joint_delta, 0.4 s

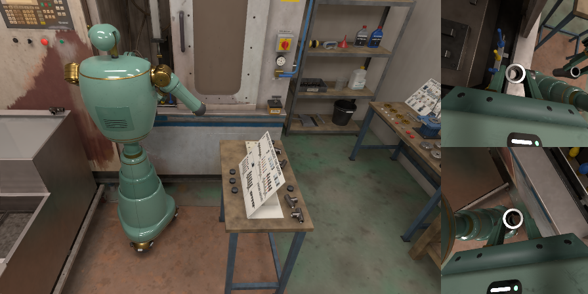R joints 6 43 -31 140 82 -97 11, 279 -121 1056, 15 52 -84, 96 -27 1, 38. L joints 54 4 -42 82 -156 112 109, 486 -57 1145, 2 -55 -84, -100 -3 0, 37. Torso joints 494. Base. Camera -1433 -505 1991, 79 -5 -61, -3 -100 3

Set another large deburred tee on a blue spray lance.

R499501501501501501500462 L573487469351587421468490 B500500500
